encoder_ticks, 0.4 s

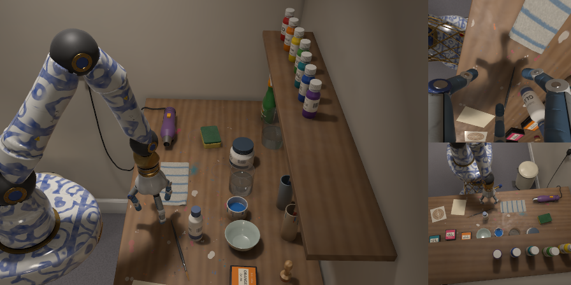R joints -31 29 0 133 -15 15 51, 363 160 846, 8 -4 -100, 99 -10 8, 88, tips 0 -51 147, 45 26 147, -45 26 147. Torso joints 558. Camera 485 -708 1865, 3 75 -66, 100 -1 4
1694,2382,2044,3561,1878,2224,2628,88,0,-51,147,45,26,147,-45,26,147,558

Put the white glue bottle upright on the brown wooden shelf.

1692,2383,2043,3560,1877,2224,2629,117,0,-71,148,62,36,148,-62,36,148,558
